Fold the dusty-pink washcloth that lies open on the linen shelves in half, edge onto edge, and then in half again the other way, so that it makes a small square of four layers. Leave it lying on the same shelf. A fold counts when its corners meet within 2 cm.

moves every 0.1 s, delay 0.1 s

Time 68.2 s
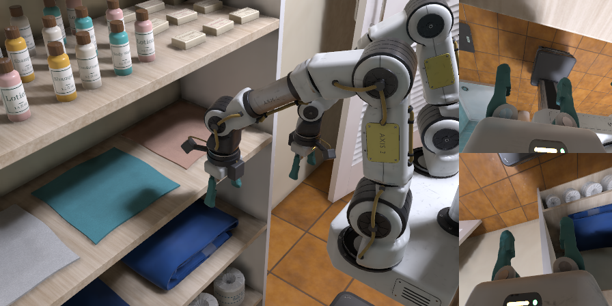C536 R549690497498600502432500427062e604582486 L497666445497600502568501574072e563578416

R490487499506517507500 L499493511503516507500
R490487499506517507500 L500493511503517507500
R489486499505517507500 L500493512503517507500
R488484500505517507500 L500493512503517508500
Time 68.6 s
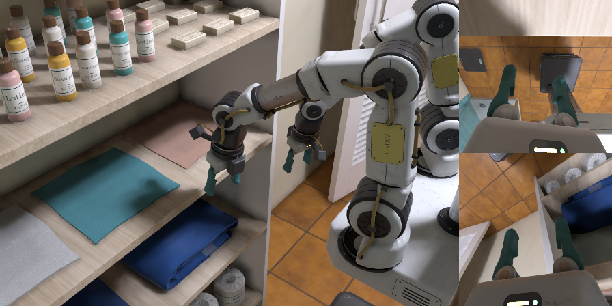C536 R545685497491599512417499444056e607580484 L497664450489599507582505557056e566578415

R486482502504517507500 L500494512502517508500
R485479504504517508500 L500494513502517508500
R484477505503517508500 L500495514501516508500
R483476506503517509500 L501495514500516509500
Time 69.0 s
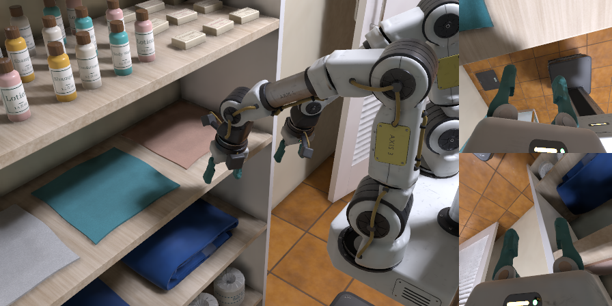C536 R538677498484596521406491468056e610580482 L496661456480597515593514533056e569578413

R482475506503517509500 L501495514500516509500
R483475506503517509500 L500495514500516509500
R483475506503517509500 L500496514500516509500
R482476508503517509500 L498496514500516509500
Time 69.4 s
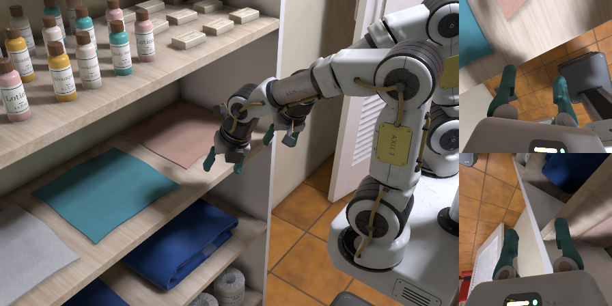C536 R532668500479594529402482488056e611580482 L496660461473594520596525514056e570577413

R481479509503516508500 L496496515500516509500
R478484513502516509500 L489496518499516509500
R475489517501517510500 L482497521498516509500
R473494522501516510500 L475497523497516509500
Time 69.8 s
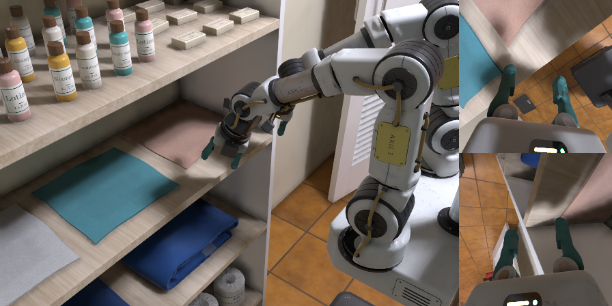C536 R524659504476590537405470511056e608580481 L494659467466590526593537492056e569578414

R471497523500516510500 L471497524496516509500
R471498524500516510500 L470497524496516509500
R471498524500516510500 L471497524497515509500
R472499523500515510500 L472498523497514509500
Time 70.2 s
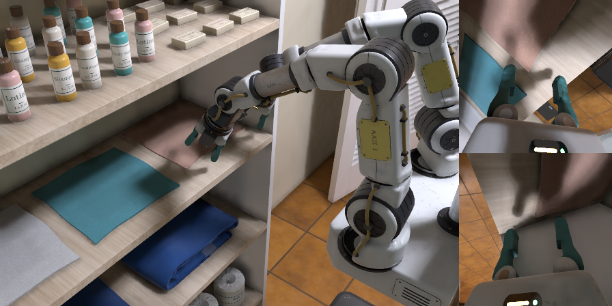C536 R512658513474586543415458532056e598584481 L482658477462588529583546469056e560579420

R473500522500514510500 L473500521497513509500
R477503520501511510500 L476503518498511509500
R481506517501508509500 L481505516500508508500
R486506511501505507500 L487505511500506505500
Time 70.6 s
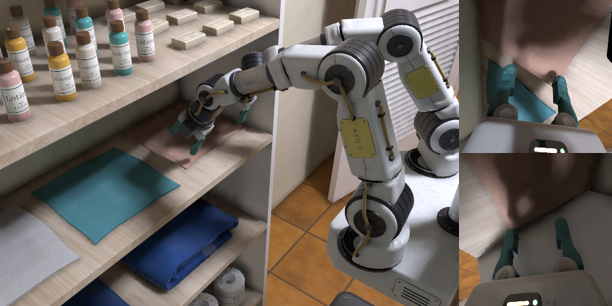C536 R500658522472583549429448548056e588590482 L471658486458584533570554453056e551582426

R491504508501503504500 L492503506500503503500
R496501503500501502500 L497501503500501502500
R500500501
R502499500500500501500
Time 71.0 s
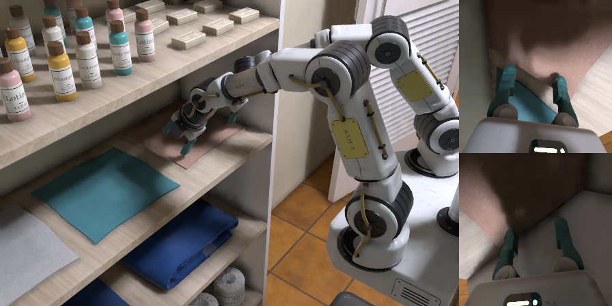C536 R496660526469580551436443551056e584593482 L467660489455582535564557449056e547584428

hold
hold
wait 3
R502499500 L502498500
hold
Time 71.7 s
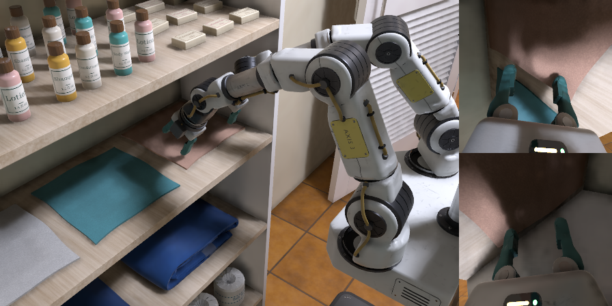C536 R496660526469580551436442551056e584593482 L467660489455582535564557449056e547584428

hold
hold
R502500500 L501500500
R502502500 L501502499
R501504500 L501504499
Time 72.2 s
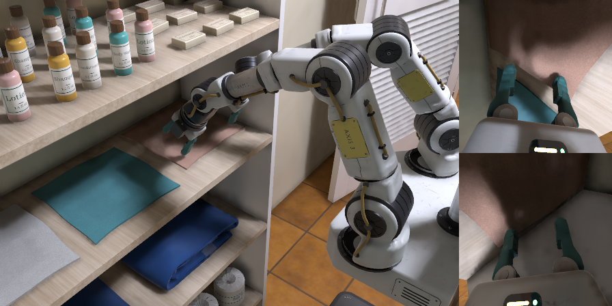C536 R496660526469580551436442551056e585592482 L467660489455582535564557449056e547584428

R501505500 L501505500
R501506500 L501505501
R501505500 L502505500
R501505500 L502505500
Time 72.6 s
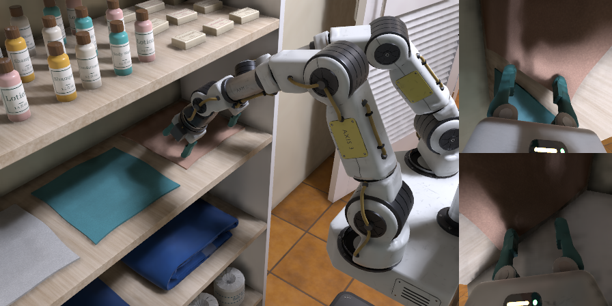C536 R496663526469580551436442551056e584593482 L467663489455582535564557449056e546584429

R502505500 L501505500
R502506500 L501506500
R501499500 L501498500
hold
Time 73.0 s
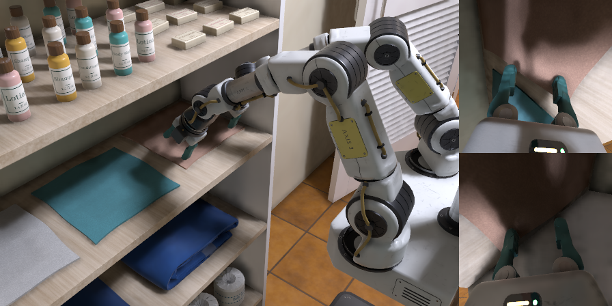C536 R496664526468580551436442551055e583593482 L467664489455582536564558449055e546585429

hold
hold
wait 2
R503500497 L502500498
R506500493 L505500495501500500500
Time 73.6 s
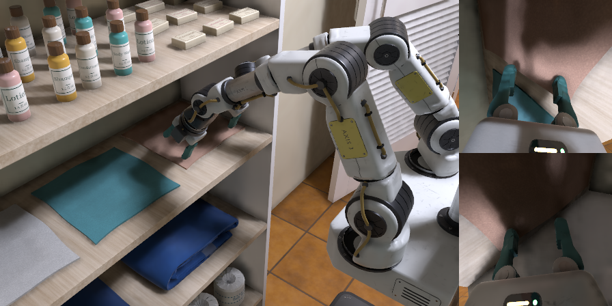C536 R496664526469580551436443551056e584593481 L467664489455582535564557449056e546585429

R512500486 L510500489
R517500479 L515500483
R520500475 L518500478
R521500475 L518500476
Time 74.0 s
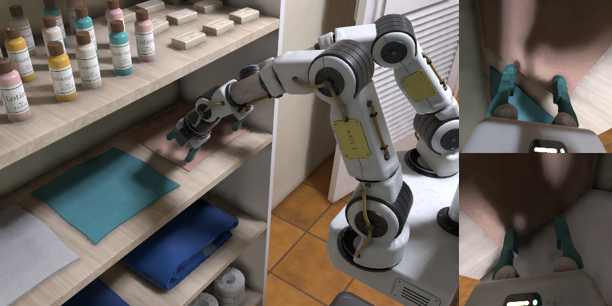C536 R500664521468580551436442551055e587591479 L470664485455582536564558449056e549583426

R521501475 L519500476
R521500475 L519500477
R518500478 L518501478
R514498483 L516500480
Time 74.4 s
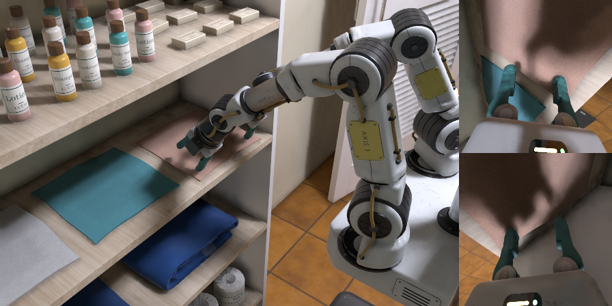C536 R508664511468580551436442551055e594586476 L477664476455581536564558450056e556580420

R511495488 L512497486
R511492491 L508494491
R517493487 L511493491
R523498483 L516493488
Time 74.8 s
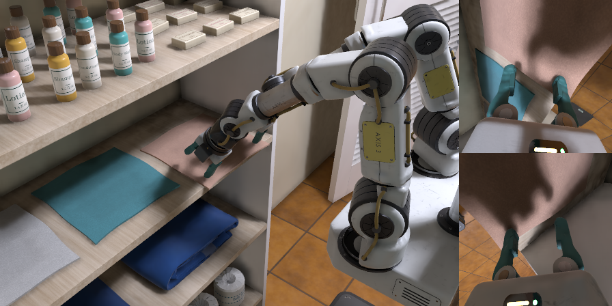C536 R513662505469580551436442551056e599584475 L482663470455582536564558449056e562578417

R524505482 L522497484
R518511487 L523502482
R507517495 L518509486
R498520502 L510515492
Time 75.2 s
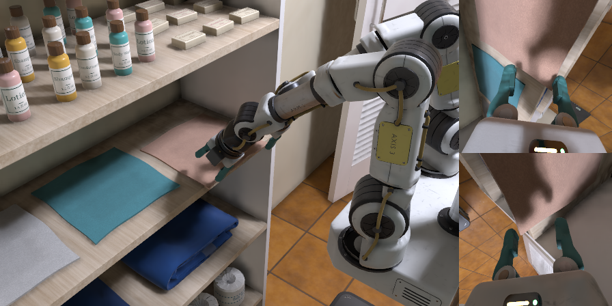C536 R521664499468580551436442551056e604582475 L490662464455582536564558450056e571577414

R491517508 L501519499
R488510510 L494518505
R491499508500500500500 L490513509
R496490504 L489506510
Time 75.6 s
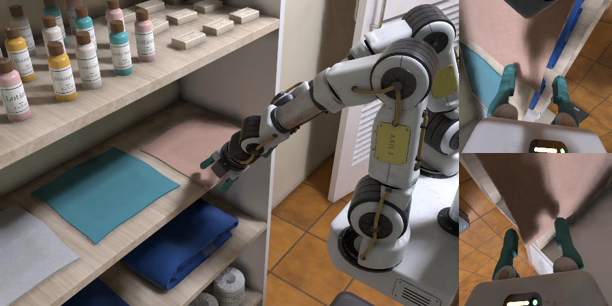C536 R518671501469580551436442551056e599584473 L491669463455582536564558449056e568578415

R500487501 L494496507
R502489500 L498488503
R502493500 L501487500
L501489499
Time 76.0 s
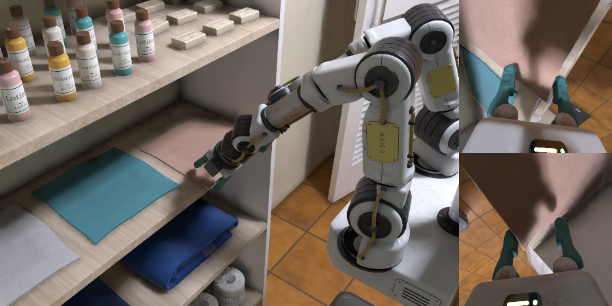C536 R517667502469580551436442551056e600584474 L487669466455582536564557449056e564578416

hold
hold
hold
hold
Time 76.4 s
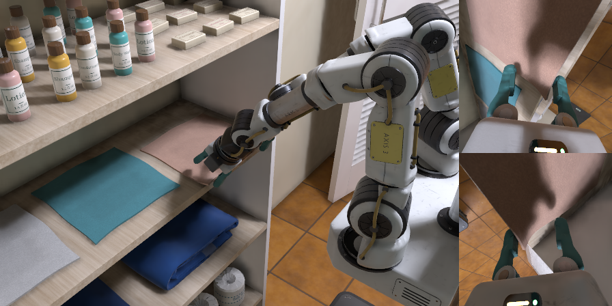C536 R517666502469580551436442551056e600584474 L487666465455582536564558449056e566578415

R502499499500500500460 L502499500500500500460
R502500499500500500460 L503499499500500500460
R503500498500500500460 L504500498500501500460
R504500498 L504500498
R505500497 L505500498500500501460
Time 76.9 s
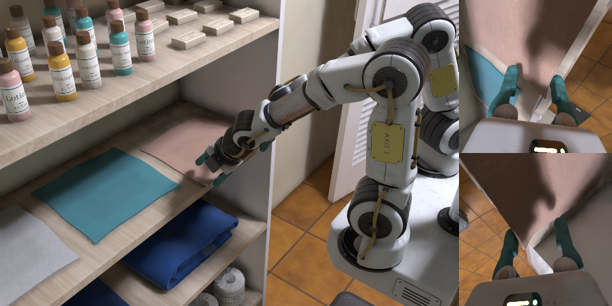C536 R517666502469580551436443551048e600584474 L488667465456582536564557449037e566578415

R505501497500500500463 L505500497499500501476
R504501497 L505501497
R504500498 L504500498
R504500498 L504499498
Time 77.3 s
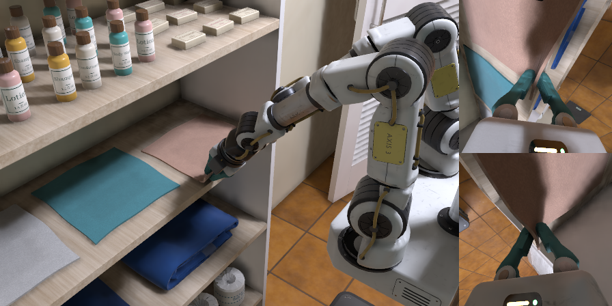C536 R518667501469580551436443551002e601583474 L490667464455582536563558448003e568578415

R504500498 L504496498500500499500
R503497498 L505489497499500498500
R504492498499500499500 L507480495498500497500
R506484496498500498500 L508472494497500496500
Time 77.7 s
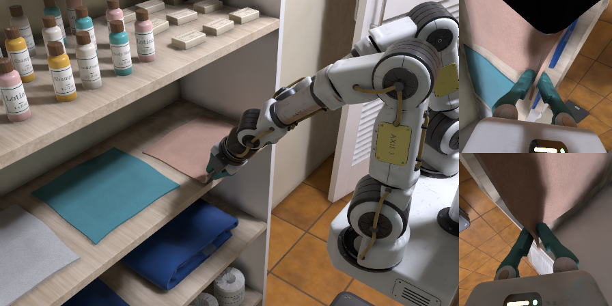C536 R519667500469580551436443551002e602583474 L491664463456583535564556448003e570578414

R508477494497500497500 L508466495496500496500
R508471495497501496500 L504462498496499496500
R506469497498501497500 L500463501497500496500
R503474499498500498500 L499474502498500497500
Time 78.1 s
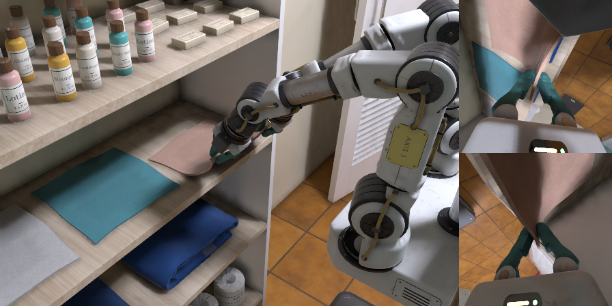C536 R522657498473583548434448553002e607581476 L493651462461587531567550446003e578578411

R500480500 L499485502
R499484501500500499500 L499491501499500499500
R499486501500500499500e501500493 L500492500
R500488502e501501484 L500493500
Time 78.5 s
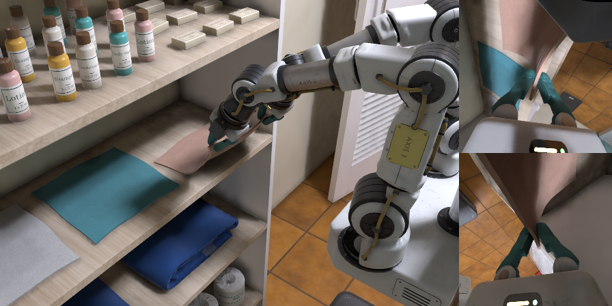C536 R522649498474584547433449554002e610580478 L492645462463588530568547445003e578578411

R500487501500500499500e501503476
R500485501500500500500e502504476
R499489501e502503484
R500495501e500501493
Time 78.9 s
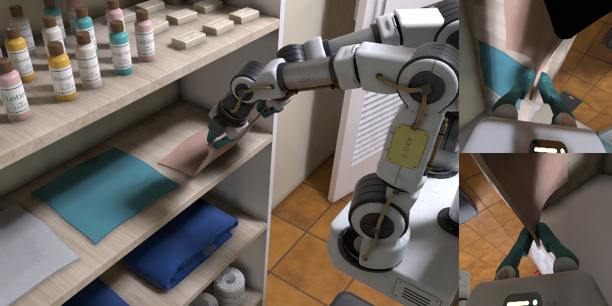C536 R521644498475585546432450554002e610581470 L492644462463588529569547445003e578578411

R501499501
hold
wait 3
R498500503 L498500504
R494501507501500501500 L492502509501499501500
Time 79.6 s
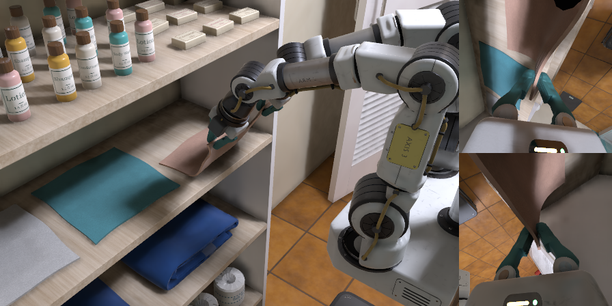C536 R521644499475585547432450554002e611581468 L492644462463588530568547445003e578578411

R487502514501500502500 L484504516503498503500
R481504519501499502500 L479507521503498504500
R478507522501499502500 L477512523503498504500
R478510522502498502500 L478516522
